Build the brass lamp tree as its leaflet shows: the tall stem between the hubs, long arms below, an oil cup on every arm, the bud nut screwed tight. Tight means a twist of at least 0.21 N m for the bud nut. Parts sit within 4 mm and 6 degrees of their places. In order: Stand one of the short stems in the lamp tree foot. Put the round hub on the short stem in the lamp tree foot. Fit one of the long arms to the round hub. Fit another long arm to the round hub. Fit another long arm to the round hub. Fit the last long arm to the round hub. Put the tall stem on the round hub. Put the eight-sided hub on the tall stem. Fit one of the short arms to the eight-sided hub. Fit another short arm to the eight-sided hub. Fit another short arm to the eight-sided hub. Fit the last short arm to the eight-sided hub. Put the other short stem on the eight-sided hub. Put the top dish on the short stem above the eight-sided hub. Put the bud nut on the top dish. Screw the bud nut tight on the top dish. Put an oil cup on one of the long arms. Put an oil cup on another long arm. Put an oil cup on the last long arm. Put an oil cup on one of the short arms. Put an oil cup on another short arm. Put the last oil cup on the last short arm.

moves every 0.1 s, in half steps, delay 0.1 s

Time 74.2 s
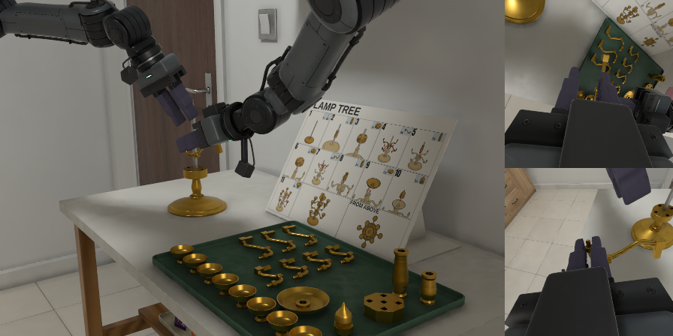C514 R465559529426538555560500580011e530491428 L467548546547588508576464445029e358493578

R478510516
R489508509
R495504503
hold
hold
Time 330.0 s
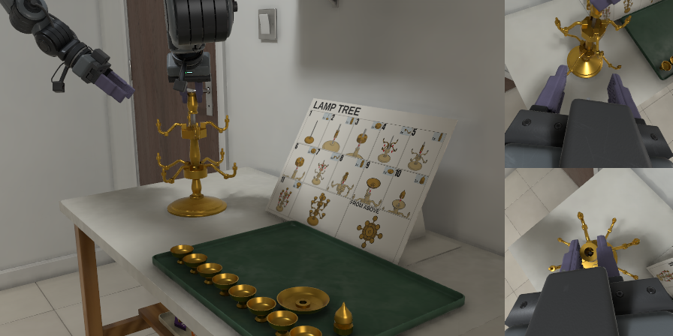C514 R466545597497575567600499505024e482494471 L426541597577564497495501400060e330433592

R500510500
R500510500
R500510500
R500510500
R500510500
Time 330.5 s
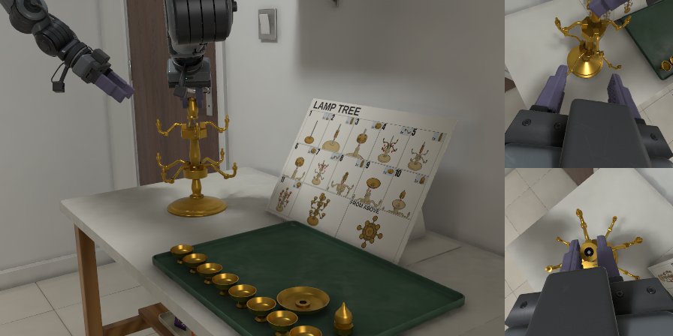C514 R466548597497575567600499505024e482494471 L426541597577564497495501400060e330433592

R500510500
R500510500
R500510500
R500512500
R500510500
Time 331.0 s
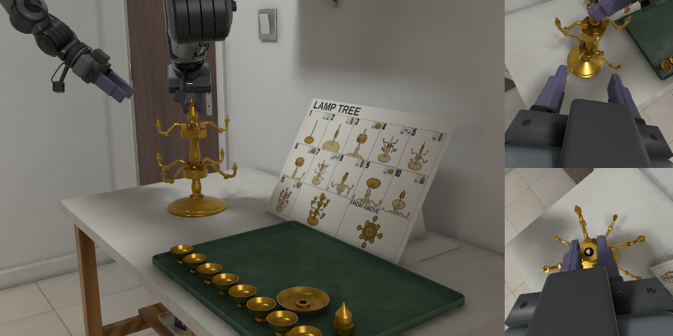C514 R466551597497575567600499505024e481494471 L426541597577564497495501400060e330433592

R500508500
R500508500
R500506500
R500504500
R500506500
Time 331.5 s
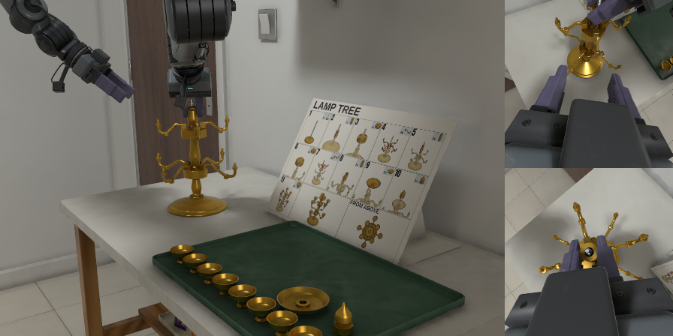C514 R466553597497575567600499505024e481494472 L426541597577564497495501400060e330433592

R500506500
R501506498
R501508498
R500500500
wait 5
R500500500500500500515
R500500500500500500512
